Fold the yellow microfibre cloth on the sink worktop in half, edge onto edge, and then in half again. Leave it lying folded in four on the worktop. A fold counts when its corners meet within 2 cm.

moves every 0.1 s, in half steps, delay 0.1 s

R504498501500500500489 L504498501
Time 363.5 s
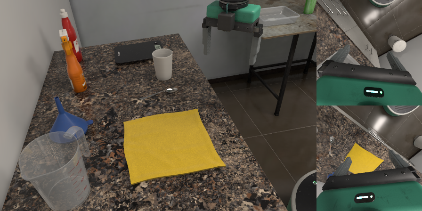C538 R539581398500600500581500441110e575516484 L600567301500600501581501442110e682546272

R494504506500506500500
R482512513500514500471
R469524521499522499500 L503498500
R461536526497530500460
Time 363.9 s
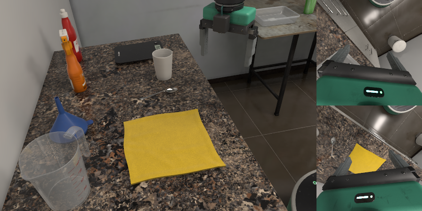C538 R537583400500600500577499436110e575516484 L600567301500600501581500442110e682546272

R457544528497534500460
R458548526499534499460
R462552525499534499472
R465556522499534501476
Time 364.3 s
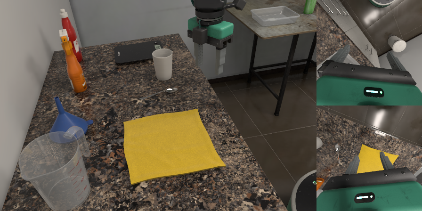C538 R527593405502600498559497420050e574518484 L600567301500600501581500442110e682546272

R472560520499534501500
R478564517499534499500
R483566512499534499500
R489568509497536500500
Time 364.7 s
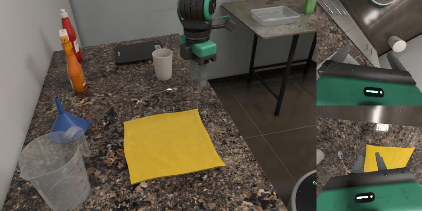C538 R521606409502600496538496407037e572522484 L600567301500600501581500442110e682546272

R494560506499530501500
R499544504500524500500
R501524501500514500500
R504510501
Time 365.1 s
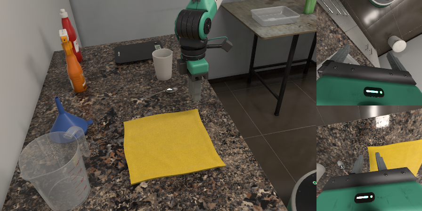C538 R519618410501600495518495402037e569526482 L600567301500600501581500442110e682546272

R504500501
hold
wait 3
R504494501
hold
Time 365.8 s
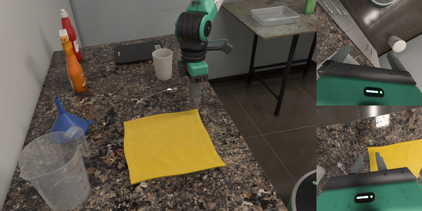C538 R519619410501600495517495402037e569527482 L600567301500600501581500442110e682546272

hold
hold
R503502500
R501522499
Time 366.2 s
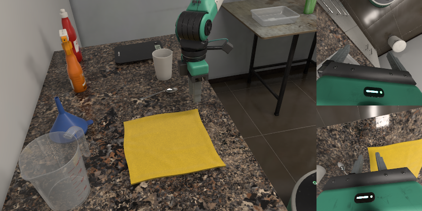C538 R519618410501600495517495402037e569526482 L600567301500600501581500442110e682546272

R503546497
R503556497
R501550499
R503534500
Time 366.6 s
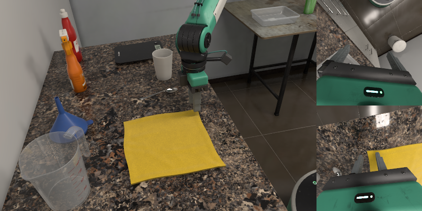C538 R519628409501600495517495402037e566531481 L600567301500600501581500442110e682546272

R504522501499500501500
R504510501
hold
hold
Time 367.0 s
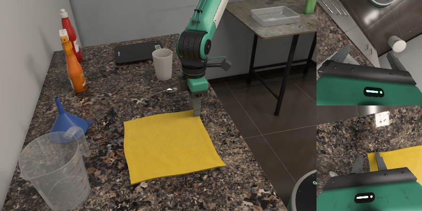C538 R519631409500600494517494402037e565533481 L600567301500600501581501442110e682546272

hold
R504504496501500499490
R505502491501500499477
R505502489
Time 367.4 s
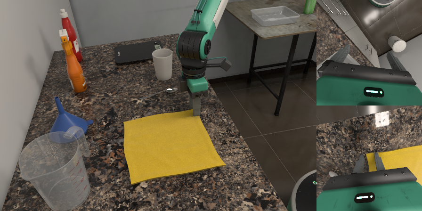C538 R519631408501600494517494402019e565534481 L600567301500600501581500442110e682546272

R507502490501500501493
R507502487500500500493
R507502490
hold
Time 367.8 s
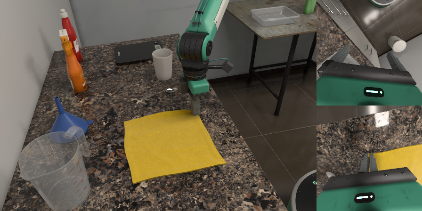C538 R519631406501600495517495402004e564536480 L600567301500600501581500442110e682546272

hold
hold
R495482487503500500500
R484462476504500501500e486532489
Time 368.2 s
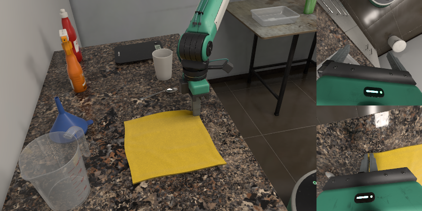C538 R519631406501600495517495402004e564537480 L600567301500600501581500442110e682546272

R472442462507500501500e478564485
R468432453509500503500
R468438450509500503500e469674463
R469450451507500501500e470672438
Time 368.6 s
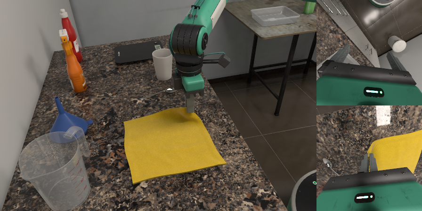C538 R514621398500600499517499402004e560550478 L600567301500600501581500442110e682546272

R469456443507500501500
R469460431509500503500
R471466417510500504500e463570374
R478482407511500503500e465528381
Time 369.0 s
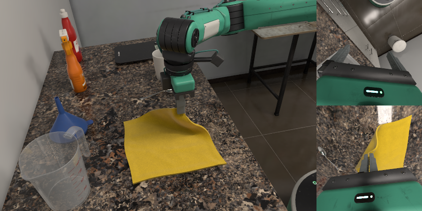C538 R506611385500600505517505402004e554578462 L600567301500600501581500442110e682546272

R492496407511500503500e469498396
R512504415510498504500e477488417
R538504428510498504500e484482441
R568500455510500504500e490474476
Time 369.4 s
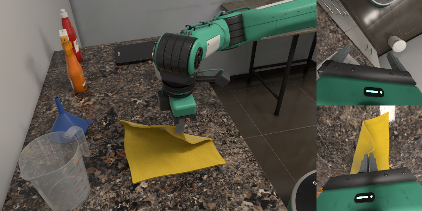C538 R505611368499599512517512402004e548581441 L600567301500600501581500442110e682545272

R586500477507500504500e493468502
R583508494504500501500e496472513
R565512498503500500500e497476511
R535508501e499488504
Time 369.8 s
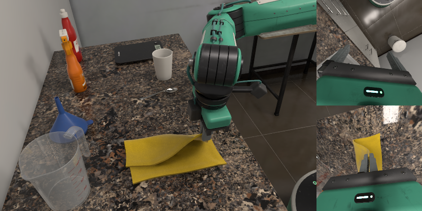C538 R521613361496598519517519403004e547575440 L600567301500600501581500442110e682545272

Re498496496
hold
hold
hold
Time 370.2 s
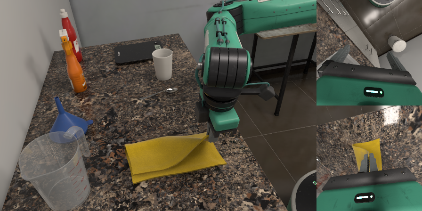C538 R524614361496598519517519403004e546573441 L600567301500600501581500442110e682546272

R520518502503498500500
R534540502506498500500
R537554499506498500500
R530554498504498501500
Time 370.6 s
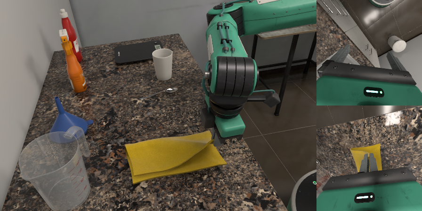C538 R527618362496598521517521404004e547574441 L600567301500600501581500442110e682546272

R520546497504498501500
R511532497
R506514497
hold
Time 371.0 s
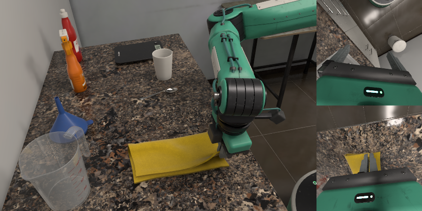C538 R531628361496597524518524405004e547578440 L600567301500600501581500442110e682545272

hold
hold
R504496496500500500511
R504496490
R505494480
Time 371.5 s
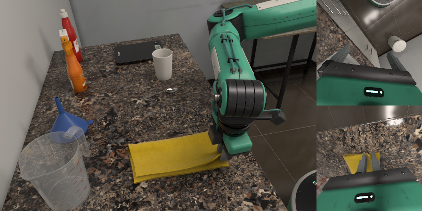C538 R531628360496597523518524405015e547578440 L600567301500600501581500442110e682545272

R506490473501500501507
R508478469
R506466473500502500500e494488469
R495464485499512501500e494482480
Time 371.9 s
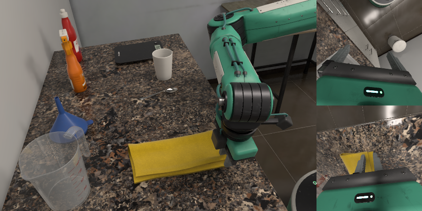C538 R532625355496597524518525405022e547579434 L600567301500600501581500442110e682546272

R483466498497524503505e494476492
R470472505497534503500e496482496
R461474507496538502500
R455480507496538502500
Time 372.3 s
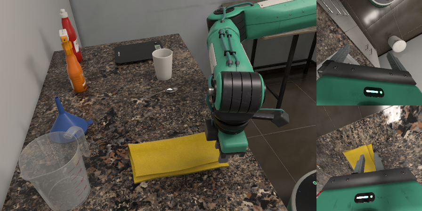C538 R528620354498597523503523403027e545574432 L600567301500600501581500442110e682545272

R455484507497538503505
R455486507497538503500
R455488507497538503503
R452490507497540503500
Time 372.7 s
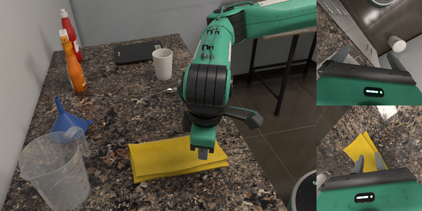C538 R518617355503598521476521405032e545573432 L600567301500600501581500442110e682546272

R452492507497540503500
R452494507497538503500
R454494508496538504505
R454494508497538506500
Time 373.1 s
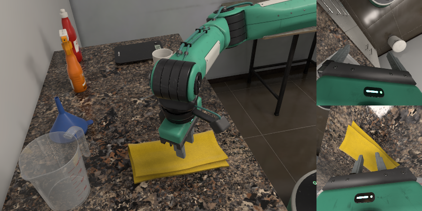C538 R506615356508598517447518417040e545573429 L600567301500600501581500442110e682546272

R452494507499538504500
R453496505497538503500
R452496507496538504500
R452498507496538504500e497488475
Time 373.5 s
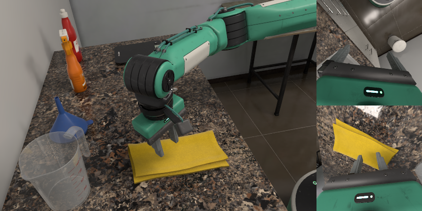C538 R495615358510599512425516435040e545573426 L600567301500600501581500442110e682546272

R452498507497538503505e499492469
R452498507497540503500e501492467
R455502507497540503497e501496465
R454502508496538504500
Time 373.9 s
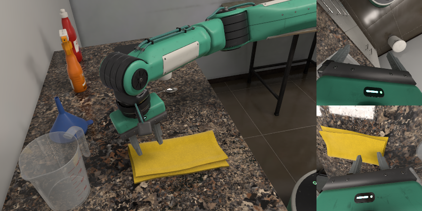C538 R485615359512599507410513459043e544571421 L600567301500600501581500442110e682546272

R456506508499536504500
R466508506499530504500
R479508502497522503500
R493504502499512501500
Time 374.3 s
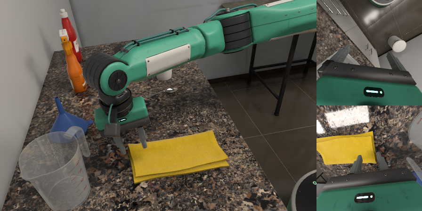C538 R476617360511599502402511482042e545570415 L600567301500600501581500442110e682545272

hold
hold
hold
hold
hold
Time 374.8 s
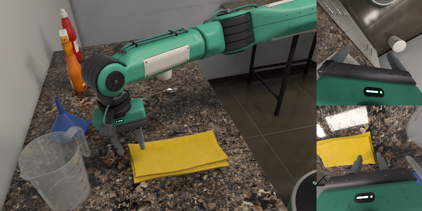C538 R475618360511599502402511485042e545570414 L600567301500600501581500442110e682545272

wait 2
R518494501499488501500
R535492501499474501503
R545490502499466501500
R550490500500464500496
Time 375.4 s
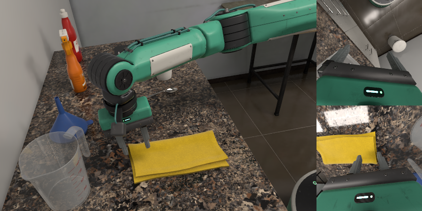C538 R479617360510600502404510473045e545571419 L600567301500600501581500442110e682546272

R551490499500462500500
R549492497499462499494
R548492499497462500504
R548494499497462500490
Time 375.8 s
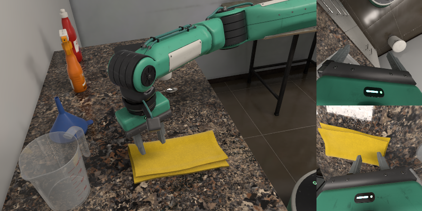C538 R489616360508600504415509448045e545573427 L600567301500600501581500442110e682546272

R550494500499464499500e502496524
R551496499500464500503
R549494497499462501500
R551498499499462499500
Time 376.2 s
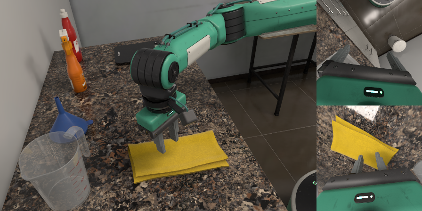C538 R499615359506600506432508427038e545572434 L600567301500600501581500442110e682545272

R550496500499462499500
R548498499500462500500
R548498499499462501500
R549500497499462501500
